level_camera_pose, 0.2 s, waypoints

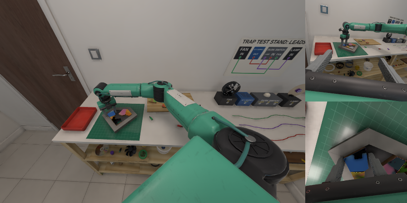R -309 562 515, 0 100 0, 83 0 56, 58. L -499 320 -77, 46 7 89, 89 -2 -46, 110. Base. Head -37 41. Camera 1453, 0 66 75, 100 0 0
R423641379500600500583500556058 L375580231546507589589498454110 B500500500 E500500

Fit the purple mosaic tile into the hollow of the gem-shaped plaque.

R424635379500600500583500556058 L375580231546507589589499454110
